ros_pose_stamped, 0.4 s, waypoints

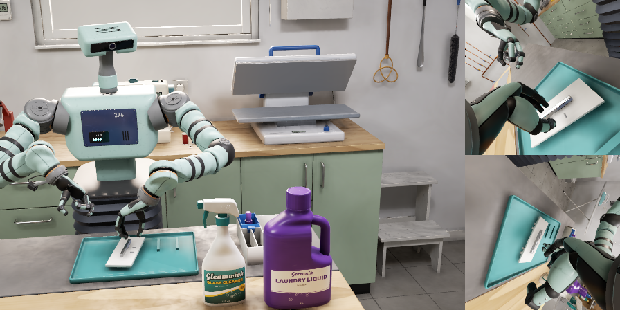R 531 -66 138, 76 15 -64, -43 84 -32, 37, tips 12 5 95, 13 73 96, 5 36 62. L 530 80 70, 0 -1 -100, 3 100 -1, 23, tips 13 -21 105, 18 -57 106, 3 -57 105. Base. Camera 2057 190 750, -95 11 -29, 12 99 -2
right_pose: {position: {x: 0.5310, y: -0.0656, z: 0.1379}, orientation: {x: -0.275, y: 0.862, z: -0.050, w: 0.424}}
right_gripper: {position: 0.0373}
right_thumb: {thumb_x: 0.0124, thumb_y: 0.0049, thumb_z: 0.0952}
right_index: {index_x: 0.0130, index_y: 0.0733, index_z: 0.0958}
right_middle: {middle_x: 0.0053, middle_y: 0.0362, middle_z: 0.0624}
left_pose: {position: {x: 0.5303, y: 0.0801, z: 0.0701}, orientation: {x: 0.017, y: 1.000, z: -0.003, w: 0.000}}
left_gripper: {position: 0.0233}
left_thumb: {thumb_x: 0.0127, thumb_y: -0.0212, thumb_z: 0.1045}
left_index: {index_x: 0.0178, index_y: -0.0571, index_z: 0.1058}
left_middle: {middle_x: 0.0031, middle_y: -0.0572, middle_z: 0.1051}
base: {forward: 0.0000, left: 0.0000, turn_left: 0.000}

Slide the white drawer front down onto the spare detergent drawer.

right_pose: {position: {x: 0.5306, y: -0.0652, z: 0.1381}, orientation: {x: -0.275, y: 0.861, z: -0.050, w: 0.424}}
right_thumb: {thumb_x: 0.0126, thumb_y: 0.0056, thumb_z: 0.0954}
right_middle: {middle_x: 0.0053, middle_y: 0.0362, middle_z: 0.0625}
left_pose: {position: {x: 0.5309, y: 0.0590, z: 0.0650}, orientation: {x: 0.091, y: 0.996, z: 0.000, w: 0.001}}
left_gripper: {position: 0.0235}
left_thumb: {thumb_x: 0.0127, thumb_y: -0.0210, thumb_z: 0.1045}
left_index: {index_x: 0.0178, index_y: -0.0575, index_z: 0.1058}
left_middle: {middle_x: 0.0032, middle_y: -0.0564, middle_z: 0.1051}
base: {forward: 0.0000, left: -0.0002, turn_left: 0.000}
